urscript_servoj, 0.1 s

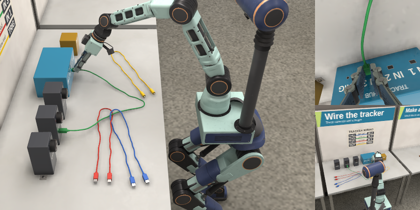R joints 4 23 -19 96 34 34 -44, 649 -166 923, 56 0 -83, 0 100 -1, 15. Torso joints 191. Base. Camera 365 1360 1988, -4 -76 -65, -100 4 2
servoj([0.0761, 0.3954, -0.3397, 1.6751, 0.5899, 0.5979, -0.7683])
rq_move(227)
set_torso([0.191])
set_base([0.000, 0.000, 0.0000])

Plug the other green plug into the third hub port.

servoj([0.0756, 0.3930, -0.3394, 1.6786, 0.5898, 0.5980, -0.7688])
rq_move(188)
set_base([0.000, 0.000, 0.0001])
